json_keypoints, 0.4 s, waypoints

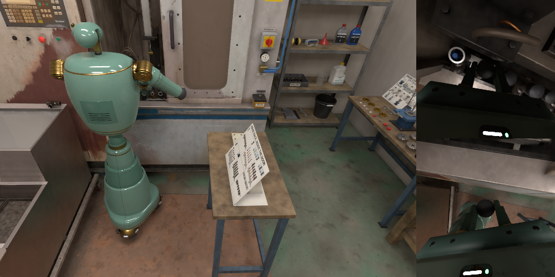R 321 -159 1047, 31 13 -94, 37 -93 0, 37. L 560 11 1051, 35 8 -94, 21 -98 0, 37. Base. Camera -1435 -532 1991, 79 -6 -61, -5 -100 3
{"right": {"points": [283.3, -173.8, 1159.4, 310.5, -132.1, 1046.6, 331.7, -184.9, 1046.5]}, "left": {"points": [518.8, 1.4, 1162.8, 566.2, -17.2, 1050.5, 554.2, 38.4, 1050.7]}, "base": [0.0, 0.0, 0.000]}

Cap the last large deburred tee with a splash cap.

{"right": {"points": [283.2, -173.7, 1159.5, 312.3, -136.7, 1046.6, 329.7, -180.2, 1046.6]}, "left": {"points": [519.5, 1.7, 1156.6, 565.9, -12.0, 1044.3, 556.0, 33.9, 1044.4]}}
